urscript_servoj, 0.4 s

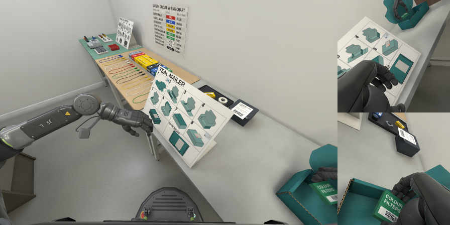R joints -39 30 82 126 87 -97 -32, 146 -509 949, 1 0 -100, 98 20 1, 51, tips 15 12 124, 21 78 125, 4 78 125, -12 77 121, -28 74 109. L joints 61 62 -62 122 -69 55 137, 339 114 967, 0 -26 -96, 0 96 -26, 38, tips 15 -20 124, 21 -73 125, 4 -73 125, -12 -73 121, -28 -75 109. Torso joints 294. Base. Camera 88 0 1383, 67 1 -74, 1 -100 0
servoj([-0.6891, 0.5309, 1.4281, 2.1941, 1.5194, -1.6874, -0.5574]) # right
rq_move(119) # right
set_thumb([0.015, 0.012, 0.124]) # right
set_index([0.021, 0.078, 0.125]) # right
set_middle([0.004, 0.078, 0.125]) # right
set_ring([-0.012, 0.077, 0.121]) # right
set_little([-0.028, 0.074, 0.109]) # right
servoj([1.0564, 1.0789, -1.0746, 2.1291, -1.2106, 0.9665, 2.3948]) # left
rq_move(154) # left
set_thumb([0.015, -0.020, 0.124]) # left
set_index([0.021, -0.073, 0.125]) # left
set_middle([0.004, -0.073, 0.125]) # left
set_ring([-0.012, -0.073, 0.121]) # left
set_little([-0.028, -0.075, 0.109]) # left
set_torso([0.294])
set_base([0.000, 0.000, 0.0000])

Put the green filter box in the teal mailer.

servoj([-0.7019, 0.5191, 1.4524, 2.1592, 1.5272, -1.6999, -0.6072]) # right
rq_move(159) # right
set_thumb([0.015, 0.027, 0.122]) # right
set_index([0.021, 0.069, 0.124]) # right
set_middle([0.004, 0.074, 0.124]) # right
set_ring([-0.012, 0.074, 0.122]) # right
set_little([-0.027, 0.075, 0.109]) # right
servoj([1.0570, 1.0780, -1.0749, 2.1278, -1.2110, 0.9672, 2.3948]) # left
set_thumb([0.015, -0.021, 0.124]) # left
